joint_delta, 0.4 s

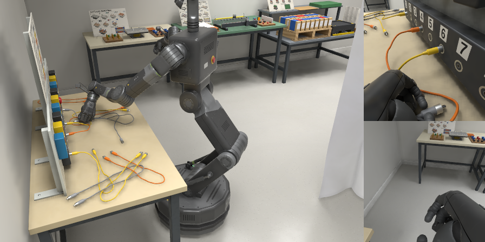R joints 22 63 -16 138 34 -90 106, 428 -305 236, 43 36 -83, 64 -77 0, 12, tips 17 28 106, 17 66 108, 6 44 74, -10 40 66, -21 39 60. L joints 47 21 -49 58 3 -107 165, 547 372 5, 43 37 -82, 68 -73 3, 6, tips 22 -27 106, 19 -51 108, 7 -44 74, -10 -40 66, -21 -39 60. Torso joints 330. Base. Camera -698 1547 880, 39 -78 -48, -90 -44 -2

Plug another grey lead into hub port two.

R505497497499500496499501t500500500i500500500m500500500r500500499l500500500 L501493493477498506498494t497480492i503516488m500500497r500500497l500500497 B500500500
